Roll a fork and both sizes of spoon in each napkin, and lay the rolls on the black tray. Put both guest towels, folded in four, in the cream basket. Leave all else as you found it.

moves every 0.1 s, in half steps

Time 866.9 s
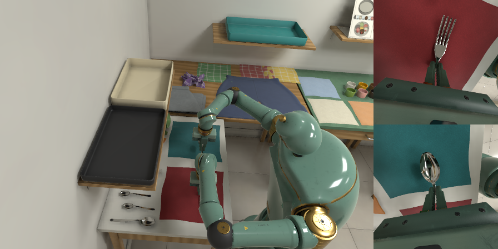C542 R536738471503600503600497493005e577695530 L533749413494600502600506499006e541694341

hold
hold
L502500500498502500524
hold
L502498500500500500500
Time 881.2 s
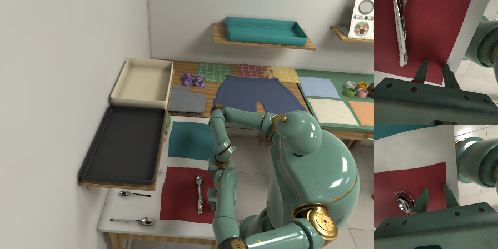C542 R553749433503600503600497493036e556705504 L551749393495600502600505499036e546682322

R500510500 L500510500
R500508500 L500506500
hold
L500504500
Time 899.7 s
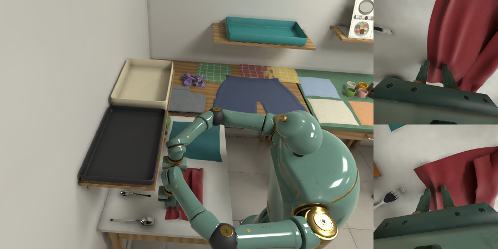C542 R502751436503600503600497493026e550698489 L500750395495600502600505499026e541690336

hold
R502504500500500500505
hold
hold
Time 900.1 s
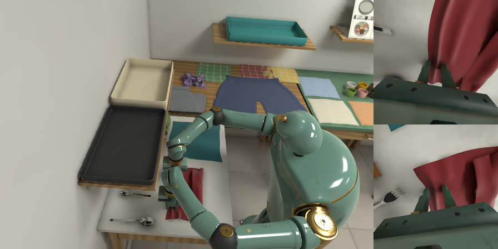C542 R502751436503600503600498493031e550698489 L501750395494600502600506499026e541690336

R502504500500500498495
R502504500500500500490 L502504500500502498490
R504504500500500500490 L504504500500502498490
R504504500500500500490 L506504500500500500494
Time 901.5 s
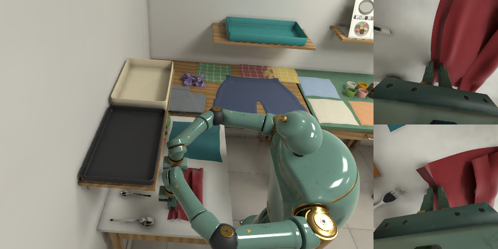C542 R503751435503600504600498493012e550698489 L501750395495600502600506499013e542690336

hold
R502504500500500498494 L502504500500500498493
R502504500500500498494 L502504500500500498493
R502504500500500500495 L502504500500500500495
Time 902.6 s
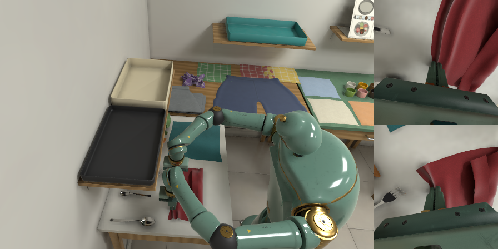C542 R503750435502600504600498493002e550698490 L501749395495600502600505498001e542690336

R508468498500500506500 L506470500500500506500
R512456497501500510500 L510456499501500510500
R516452497501500510500 L518454499501500512500
R520456497501500510500 L524460499499500510500
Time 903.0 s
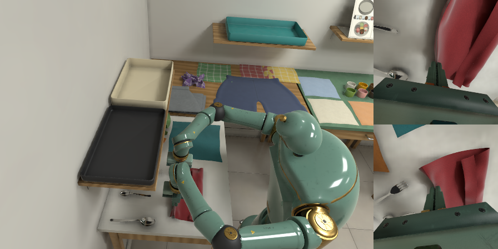C542 R505742435496600504600504493002e551694492 L504742395488599502599512498001e543685332

R522460497501500512500 L528460496499500510500
R526464498501500512500 L530458498501500512500
R530464498501500512500 L530460498501500512500
R534464500501500512500 L532466500501500512500
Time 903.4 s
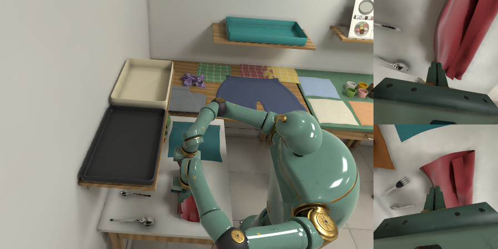C542 R510734434487599504599513493002e552690497 L510734395479598502598521498001e545678328

R536470500501500512500 L536472500501500512500
R540474502501500510500 L540476498501500512500
R542478499501500510500 L542480497501500510500
R542482499501500510500 L542484497501500510500
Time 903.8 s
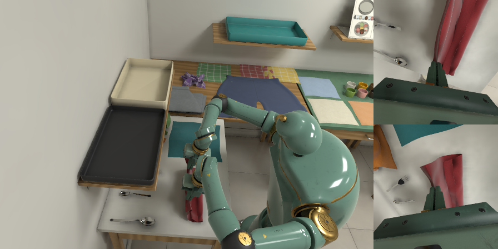C542 R519729435479598504597522493002e554687501 L518729394471596503596530499001e547673324

R542490497501500510500 L542490495501500510500
R544498497501500510500 L544496495501500510500
R544504497501500510500 L544504497501500510500
R544508495501500510500 L544508501500500508500
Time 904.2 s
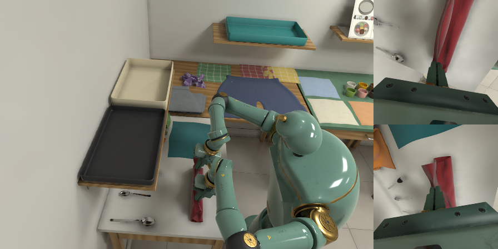C542 R529728434470595505595530493002e556687503 L528728394462592504593538499001e549670321

R542514495500500508500 L540514500500500508500
R542520495500500508500 L538518498498500508500
R540526498500500508500 L536524496500500508500
R536532500500500508500 L534528496500502508500
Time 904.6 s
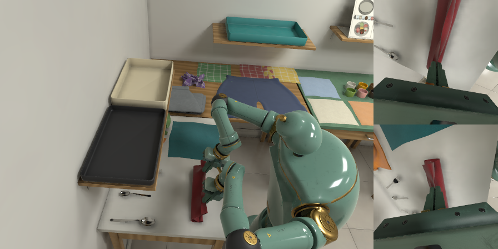C542 R536732433464593505593536493002e556688504 L535732393457590504590543499001e549669322

R530538500500500508500 L532534496500500508500
R524540499500500508500 L528536498500500508500
R520542499500500508500 L522540499500500508500
R518540497500500508500 L518540499500500508500
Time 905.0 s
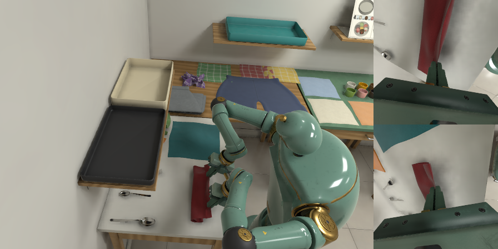C542 R542742433458591505590542493002e555693503 L541741393451587504587549499001e547672324

R514530497 L512532499500500506500
R510520499500500504500 L508522498500500504500
L506510498
R502502500
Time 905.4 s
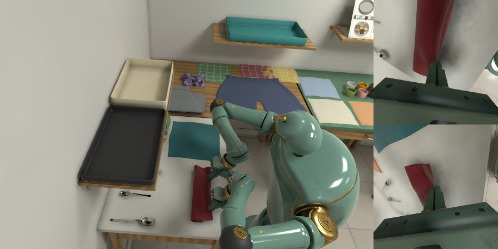C542 R544746433456590505589544493002e555696502 L543745392449586504586551499002e546674326

hold
hold
hold
R500502500 L500502500
R500504502 L498504500
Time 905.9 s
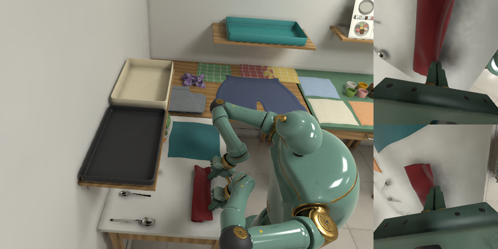C542 R544746433456590505589544493002e555696502 L543745392449586504586551499002e546674326

R498508502 L496508500498500502500
R498510502 L496510500
R498510502 L498508500
R500506502 L498506500
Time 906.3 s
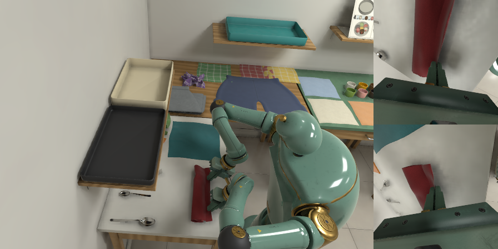C542 R543748433456590505589544493002e555697502 L542747393449586503586552499002e545676327

R500502500
hold
hold
hold
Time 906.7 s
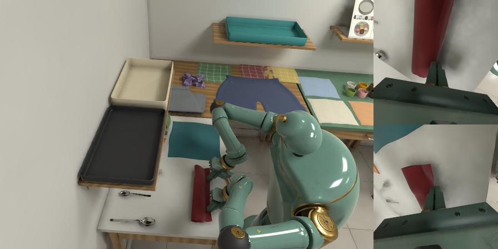C542 R543748433456590505589544493002e555697502 L541748393449586503586552499002e545676327

R502500500502498500520 L500498500500500500520
hold
hold
hold
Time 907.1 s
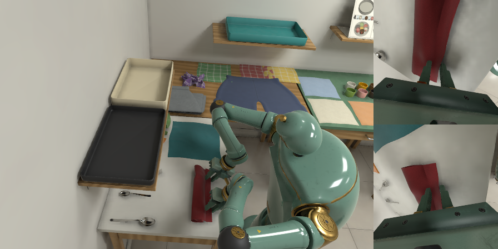C542 R543749433456590506590544494022e555697502 L541748393449586503586551499022e545676327

hold
hold
hold
R502492500500500496500 L504494500500500496500
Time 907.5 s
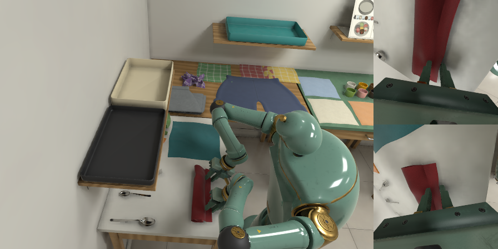C542 R543749433456590506590544494022e555697502 L541748393449586503586551499022e545676327

R504486500500500492500 L506488502499500490500
R504478500499502484500 L508480502499500484500
R506474500499502478500 L510476499499500478500
R506472500498500474500 L508474500500500474500
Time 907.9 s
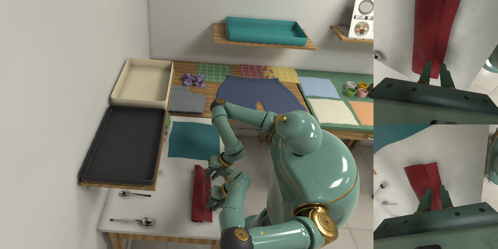C542 R544744433466594506594534493022e555696503 L543744393458591503591542499022e547674325

R506472500498500472500 L504472500500500472500
R500472500498500470500 L498470502498500468500
R496472498498500468500 L494470502498500468500
R496476498498500474500 L496476502498500474500
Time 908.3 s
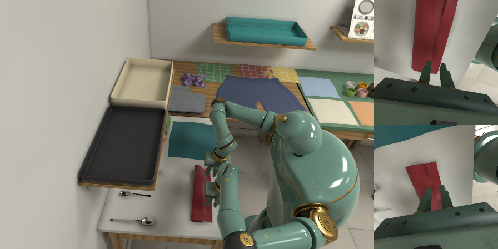C542 R543739433488599504599513493022e555695503 L542738393480598502598520498022e548672322

R498482500499500484500 L498484500499500482500
R500490500498500492500 L500492500
R500496500
hold
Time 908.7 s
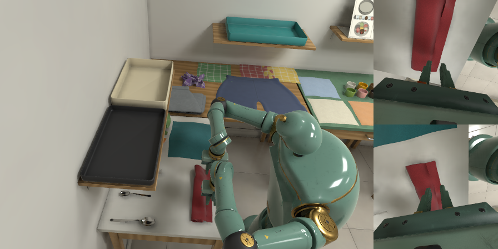C542 R543736433496600503600504493022e555694503 L541736393488599502599512498022e548672322

hold
R505494516502500500500 L496498508500500498534
R510490533502500498500 L489496517
R516482559500500494500 L482496529500500496500
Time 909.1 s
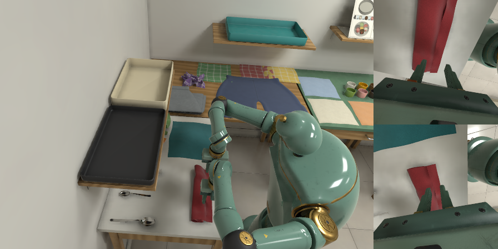C542 R543736435496600504600504493022e557693506 L541736394489599502599511498045e548672324

R519476579500500492500 L476498538500500494500
R521472585500502492500 L473498542500500492500
R523474583500502494500 L473500542500500494500
R523476583502500496500 L473504542502500496500
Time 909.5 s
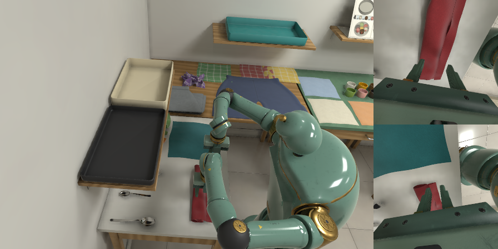C542 R548730453501600503600499492022e568691521 L534735403494600501600506498056e545673333

R525478585 L475508546
R525480585 L477510548
R523480585 L483512545500500502500
R520486573500500498500 L490522531
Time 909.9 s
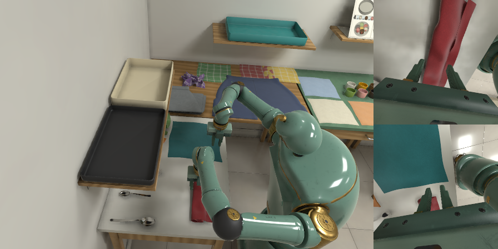C542 R552726471502600503600498493022e583688534 L529738413495600502600505498056e543676343

R516490557 L493532514
R510494539 L498534504
R508494528 L502530500
R505496516 L504524500
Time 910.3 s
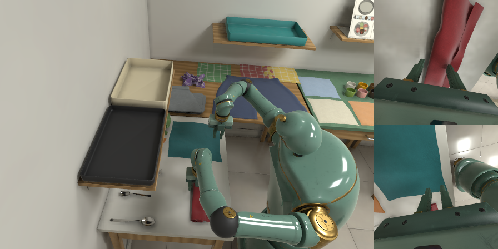C542 R555724481503600503600497493022e593688539 L528744415495600502600505498056e542681345

L504522500
L502516500
L502510500
hold
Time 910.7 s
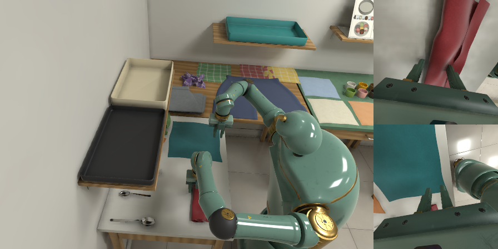C542 R555724482503600503600497493022e593688539 L529748415495600502600505498056e541683345

hold
hold
L504502500500500500496
L508502500
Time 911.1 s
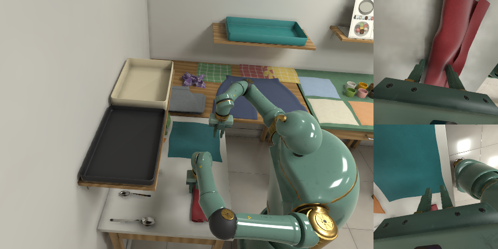C542 R555724482503600503600497492022e593688539 L529749415495600502600505498052e541683345

L512502499500500500496
L510500499
L506500500500500500496
hold
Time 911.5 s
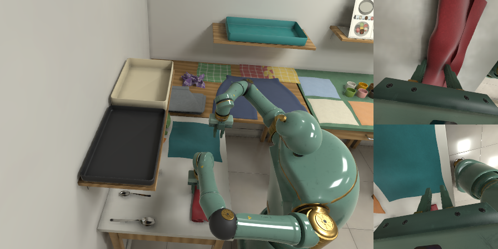C542 R555724482503600503600497492022e593688539 L531749415495600502600505498044e541683345

L502500500500500500496
hold
L502498500500500500496
hold
